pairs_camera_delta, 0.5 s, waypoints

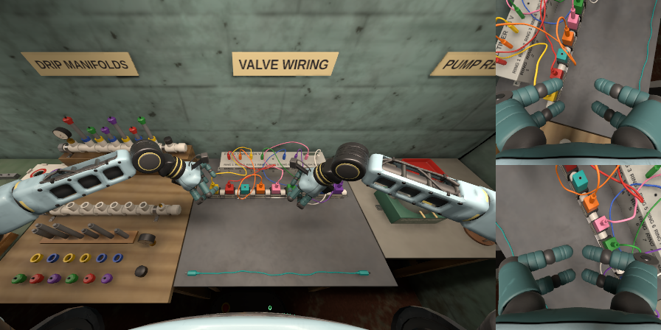R 150 89 552, -36 44 82, 46 -69 56, 10, tips 19 -14 106, 19 12 105, -19 12 105, -19 -12 105. L -113 70 549, 57 42 71, 25 73 -63, 37, tips 19 27 111, 19 -26 111, -19 -27 111, -19 26 111. Base. Head 0 49. Camera 649, 0 -66 -75

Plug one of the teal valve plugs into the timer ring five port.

R: position x=+154 y=+143 z=-23 rotation rx=-7.7 ry=+12.3 rz=-29.6 grip=+6 thumb thumb_x=+0 thumb_y=-2 thumb_z=+2 index index_x=+0 index_y=+4 index_z=+4 middle middle_x=+0 middle_y=+5 middle_z=+4 ring ring_x=+0 ring_y=-5 ring_z=+4 | L: position x=+0 y=+0 z=+0 rotation rx=+0.0 ry=+0.0 rz=+0.0 grip=+1 thumb thumb_x=+0 thumb_y=+0 thumb_z=+0 index index_x=+0 index_y=+0 index_z=+0 middle middle_x=+0 middle_y=+0 middle_z=+0 ring ring_x=+0 ring_y=+0 ring_z=+0 | base forward=+0 left=+0 turn_left=+0.0
